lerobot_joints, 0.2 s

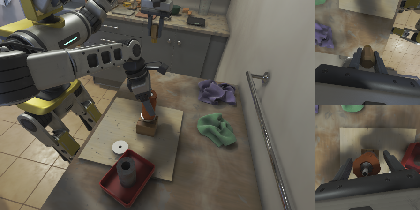R joints 116 33 -107 111 -90 68 58, 463 -77 146, 35 12 -93, 33 -94 0, 82. L joints 149 35 -124 99 -44 91 140, 386 171 298, 0 0 -100, -100 -2 0, 31. Torso joints 380. Base. Camera 594 -552 572, -17 73 -66, 95 29 8
{"right_j1.pos": 115.5, "right_j2.pos": 33.2, "right_j3.pos": -107.0, "right_j4.pos": 110.7, "right_j5.pos": -89.8, "right_j6.pos": 68.3, "right_j7.pos": 58.4, "right_grip.pos": 75, "left_j1.pos": 149.4, "left_j2.pos": 35.1, "left_j3.pos": -123.7, "left_j4.pos": 98.7, "left_j5.pos": -44.3, "left_j6.pos": 91.3, "left_j7.pos": 140.5, "left_grip.pos": 28, "t1.pos": 380.4, "forward.pos": 0.0, "left.pos": 0.0, "turn_left.pos": 0.0}

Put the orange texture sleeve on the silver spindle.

{"right_j1.pos": 115.7, "right_j2.pos": 33.5, "right_j3.pos": -106.9, "right_j4.pos": 111.2, "right_j5.pos": -89.7, "right_j6.pos": 68.4, "right_j7.pos": 58.5, "right_grip.pos": 75, "left_j1.pos": 149.4, "left_j2.pos": 35.1, "left_j3.pos": -123.6, "left_j4.pos": 98.7, "left_j5.pos": -44.3, "left_j6.pos": 91.3, "left_j7.pos": 140.5, "left_grip.pos": 20, "t1.pos": 380.4, "forward.pos": -0.2, "left.pos": 0.0, "turn_left.pos": 0.0}
